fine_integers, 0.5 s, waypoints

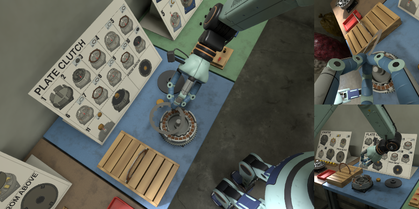R 404 154 172, -19 81 -56, 48 -42 -77, 0, tips 0 -8 147, 5 5 146, -6 5 146. Base. Camera 219 334 747, 34 -22 -91, -64 -77 -6
40360,15358,17246,-20668,-6470,-811,0,0,-756,14712,529,482,14581,-580,466,14610,0,0,0

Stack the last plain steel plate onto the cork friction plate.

37264,11268,14664,-19289,-1625,-1126,246,0,687,13924,-918,-595,13538,831,-512,13543,-1,-5,0
